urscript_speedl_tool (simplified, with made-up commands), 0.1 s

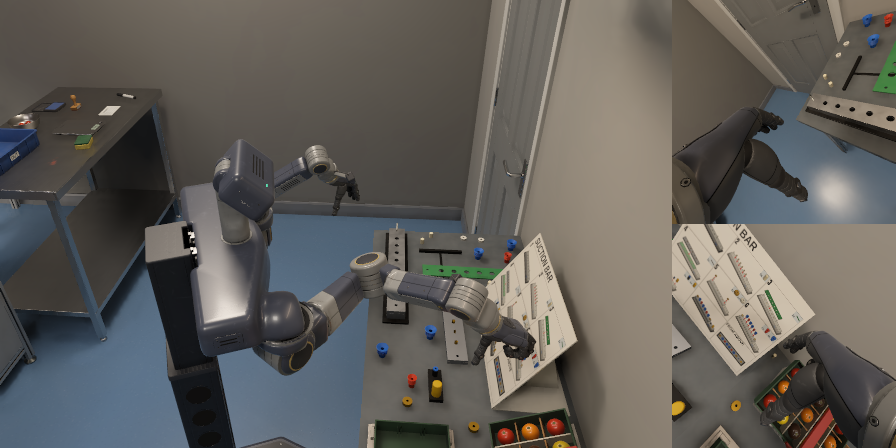R 349 930 834, 0 100 0, 97 0 25, 96, tips 15 -12 123, 23 105 124, 6 106 125, -10 40 66, -21 39 59. L 13 951 1510, 0 100 -1, -62 0 -78, 96, tips 15 12 123, 21 -106 124, 4 -106 125, -13 -107 122, -28 -104 102. Base. Camera 2023, -1 56 83, 100 2 0

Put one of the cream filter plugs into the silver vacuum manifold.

right: speedl(in_tool([-0.022, 0.038, 0.035, -0.01, 0.05, -0.09]), a=5)
right: rq_move(46)
right: set_thumb([0.000, 0.041, 0.002])
right: set_index([0.005, -0.041, 0.003])
right: set_middle([0.000, -0.040, 0.000])
right: set_ring([0.000, 0.000, 0.000])
right: set_little([0.000, 0.000, 0.000])
left: speedl(in_tool([0.000, 0.000, 0.000, 0.00, 0.00, 0.00]), a=5)
left: rq_move(0)
left: set_thumb([0.000, 0.000, 0.000])
left: set_index([0.000, 0.000, 0.000])
left: set_middle([0.000, 0.000, 0.000])
left: set_ring([0.000, 0.000, 0.000])
left: set_little([0.000, 0.000, 0.000])
set_base([0.000, 0.000, 0.00])
